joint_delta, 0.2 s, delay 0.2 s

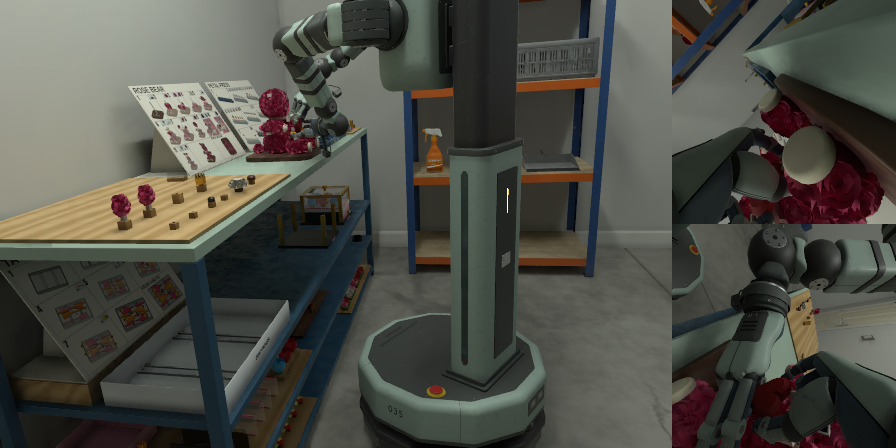R joints 113 9 24 74 -24 -37 -113, 574 -14 897, 39 23 -89, -50 87 1, 35, tips 13 7 105, 13 70 105, 5 38 53, -9 36 47. L joints 91 -4 38 90 1 84 -122, 586 -4 858, 86 49 -12, -50 87 -3, 51, tips 17 -27 105, 18 -56 106, 4 -127 87, -15 -120 83. Torso joints 708. Base. Camera -676 1108 1026, 67 -68 -28, -72 -69 -7

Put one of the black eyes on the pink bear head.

R516513523510528486492485t501519498i502482498m500500500r500500500 L499499498498499500501497t500498499i500502499m500500500r500501501 T501 B500500500
